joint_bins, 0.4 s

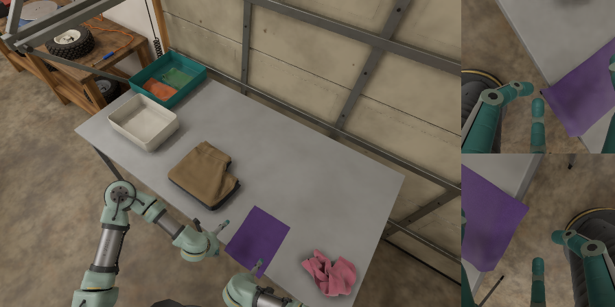R joints 110 20 -114 128 -126 83 85, 420 -63 862, 27 0 -96, -96 0 -27, 89, tips 0 -99 137, 25 14 149, -25 14 149. L joints 111 32 -114 128 -130 85 74, 464 127 884, 36 0 -93, 93 0 36, 70, tips 0 98 138, 14 -8 147, -14 -8 147. Torso joints 270. Base. Camera 272 -99 1959, 45 33 -83, 59 -81 0

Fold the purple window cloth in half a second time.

116 124 110 131 79 131 150 150 128 124 126 124 126 127 132 125 127 107 94 115 127 80 136 172 132 128 131 126 128 128 128 128 128 128 127 128 128 128
